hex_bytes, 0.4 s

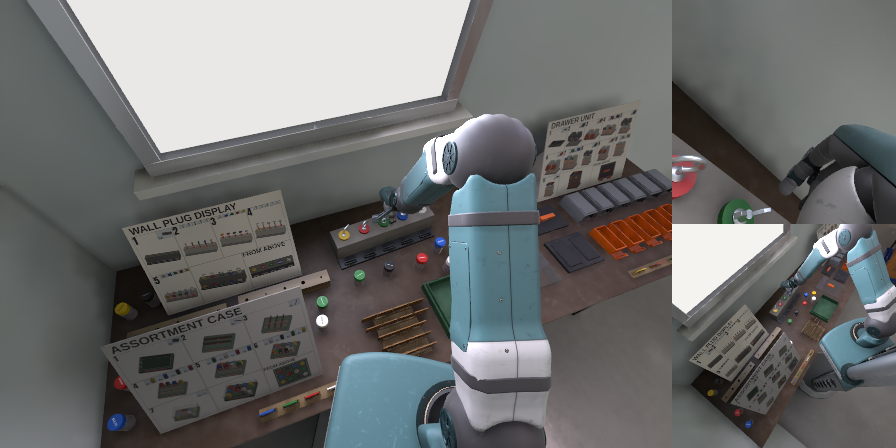R 166 762 581, 13 99 3, -20 0 98, 34, tips 15 13 124, 15 80 125, 6 44 74. Base. Camera 910, 0 82 58, 100 0 0

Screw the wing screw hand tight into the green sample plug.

8068098107F18007FBB6A7FE8498068007B1800800800800800800800
